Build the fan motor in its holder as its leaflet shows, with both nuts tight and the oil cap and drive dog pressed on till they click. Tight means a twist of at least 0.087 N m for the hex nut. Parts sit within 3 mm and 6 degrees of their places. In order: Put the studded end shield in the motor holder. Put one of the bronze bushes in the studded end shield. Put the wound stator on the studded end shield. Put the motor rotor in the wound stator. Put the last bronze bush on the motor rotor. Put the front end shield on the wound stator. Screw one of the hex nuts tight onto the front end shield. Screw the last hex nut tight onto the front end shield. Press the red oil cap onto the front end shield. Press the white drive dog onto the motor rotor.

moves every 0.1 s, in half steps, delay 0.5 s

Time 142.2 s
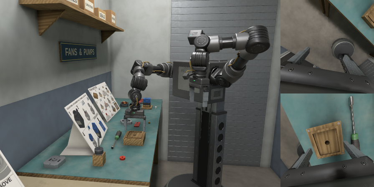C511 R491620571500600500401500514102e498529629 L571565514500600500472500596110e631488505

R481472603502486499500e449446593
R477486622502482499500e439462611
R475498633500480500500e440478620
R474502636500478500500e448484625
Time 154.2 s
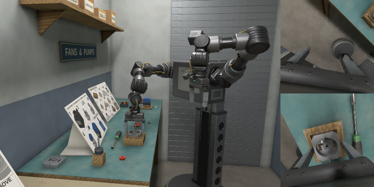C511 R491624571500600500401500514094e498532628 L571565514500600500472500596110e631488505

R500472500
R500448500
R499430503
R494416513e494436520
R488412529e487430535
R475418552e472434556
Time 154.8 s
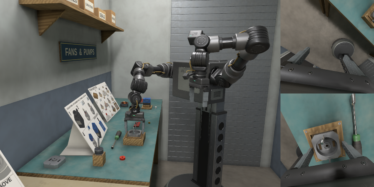C511 R491621571500600500401500514094e498530628 L571565514500600500472500596110e631488505

R464430573e464436573
R456448591e460438586
R451464601e457454595
R447482606e455474599
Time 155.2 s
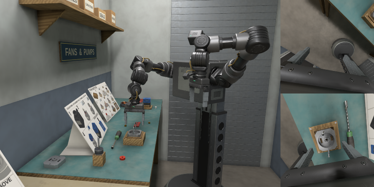C511 R490606573499600500401499514094e497518633 L571565514500600500472500596110e631488505

R445492610e457486602
R448498610e462490603
R447498616e468494605
R447498613e476494602
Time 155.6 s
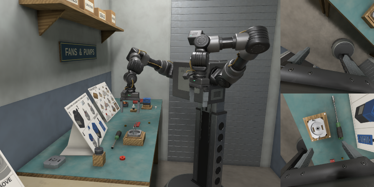C511 R481594591499600500401499514094e488506650 L571565514500600500472500596110e631488505

R447500613e482498600
R450500607e488500591
R456500591e495500577
R470500567
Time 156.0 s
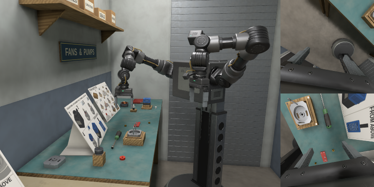C511 R469593614500600500401500514094e480504672 L571565514500600500472500596110e631488505

R481502544
R491500520
hold
hold
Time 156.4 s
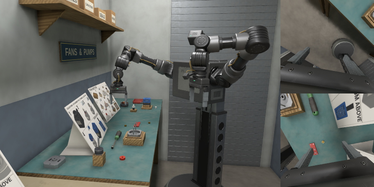C511 R459593635500600499401500514094e477504691 L571565514500600500472500596110e631488505

R500500500
hold
B501500496
B503500485
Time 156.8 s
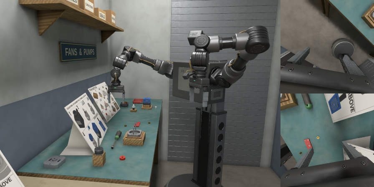C511 R456593641500600500401500514094e476504696 L571565514500600500472500596110e631488505

B505500469
R497502502 L496500501 B508500452
R496502505 L493498504 B510499440
R497502507 B512499429
L498500504 B512499424
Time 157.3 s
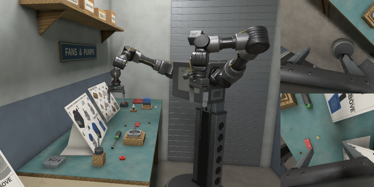C511 R456593642500600500401500514094e477504698 L570565514500600500472500596110e629488505

B512499423
B512499426
B511499433
B510499444
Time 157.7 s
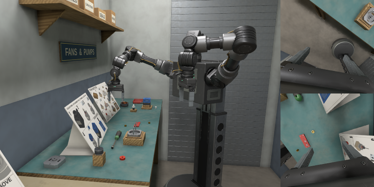C511 R453593666500600500405500530094e482504717 L545565521500600500488500599110e603488502

B507500459
R501498497 B505500476
L504500495
R501496494 L506500494
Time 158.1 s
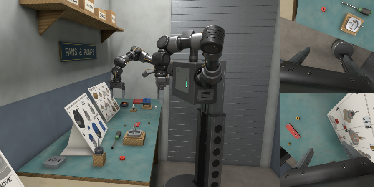C511 R455593693500600500412500547094e495504740 L519565534500600500506500600110e569488505

hold
hold
hold
hold
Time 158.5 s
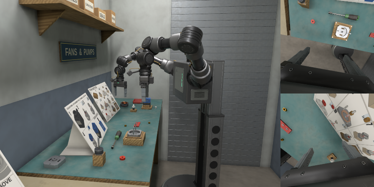C511 R458593708500600500417500556094e501504748 L505565544500600500516500599110e556488509

hold
R501500497
hold
R500500500
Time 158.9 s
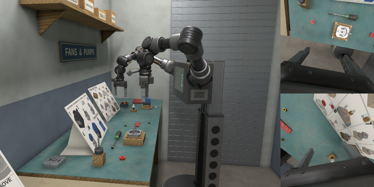C511 R458593707500600500417500556094e500504748 L506565543500600500516500599110e556488508

L499500503500500500496
L502508513500504500500
L505518526500508500488
L507534551500516500500
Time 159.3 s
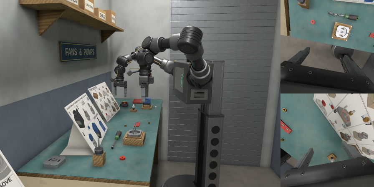C511 R458593707500600500417500556094e500504747 L506565543500600500516500599110e556488508

L508550574500524500488
L509562594500530500500
L510568603500532500488e426504551
L513572608502534499500e416506565
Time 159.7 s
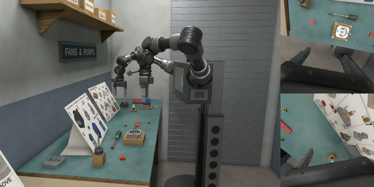C511 R458593707500600500417500556094e500504747 L506567545500600500519500598097e555488509

L516570609502534499488
L516562612503534501500
L516548616503536501489
L515532622501538502500e428504614
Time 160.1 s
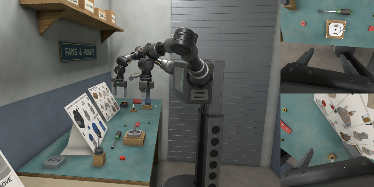C511 R458593707500600500417500556094e500504747 L508579563500600499538501593073e542490516

L515518626501538502490e439494623
L515510626500536500500e452496624
L517510625502538499496e459502624
L516524619502536499500e464516624
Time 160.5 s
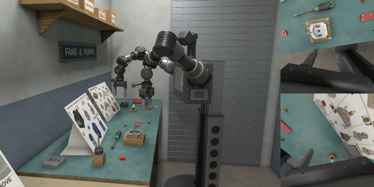C511 R458593707500600500417500556094e500504747 L510590583500600500556500583054e524493533

L513538618503536501500e466530627
L513556616501536502500e471546627
L514566610501534502500e477556622
L514570606500534500500e484560618
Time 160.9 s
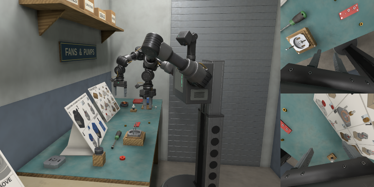C511 R458593707500600500417500556094e500504747 L513594609500600499576500565036e512492560

L515570603500532500500e493560614
L512566588501528502500e501558597
L509560568503522501500e504552572
L504548543503514501500e497550540
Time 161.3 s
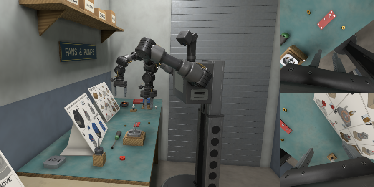C511 R458593707500600500417500556094e500504747 L515603633500600500590500543036e506500586

L501536521501506502500e491552515
L499524506e489540502
L497514499
L499506498
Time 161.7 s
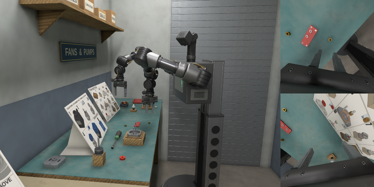C511 R458593707500600500417500556094e500504747 L518619655500600500598500520036e505512607

L500504500500502500500
L500500500
hold
hold
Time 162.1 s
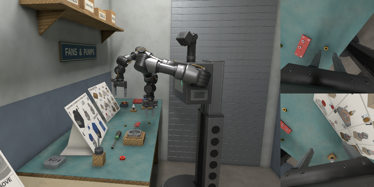C511 R458593707500600500417500556094e500504747 L518624657500600500598500518036e504520609

L499508498
L499520498
L497536499e492540498
L496546498e490560495
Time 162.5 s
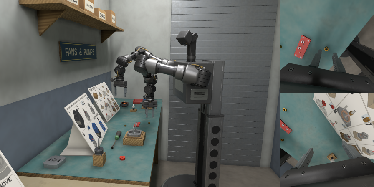C511 R458593707500600500417500556094e500504747 L518625657500600500599500517036e504521609

L496540498e490556492
L499528498e494540494
L499516498e496530493
L501510497e497524492
L500504500
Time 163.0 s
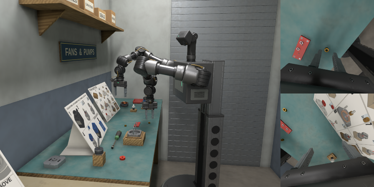C511 R458593707500600500417500556094e500504747 L518630657500600500599500517036e502528609

hold
hold
hold
hold
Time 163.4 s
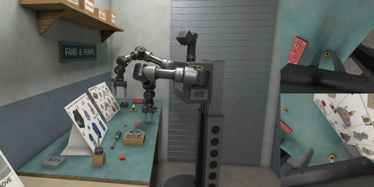C511 R458593707500600500417500556094e500504748 L517636657500600500599500517036e501535607

L500500500500500500464
hold
hold
hold
